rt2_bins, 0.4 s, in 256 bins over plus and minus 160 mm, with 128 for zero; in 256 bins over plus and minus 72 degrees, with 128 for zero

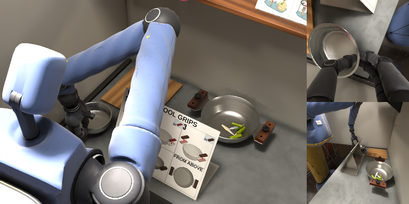R 521 227 70, 21 1 -98, -98 -3 -21, 0, tips 0 -12 176, 15 8 177, -15 7 178. Base. Camera -450 -597 1549, 61 31 -73, 44 -90 -1

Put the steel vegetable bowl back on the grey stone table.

0 124 127 124 128 129 128 255 128 128 128 128 128 128 128 128 128 128 128 128
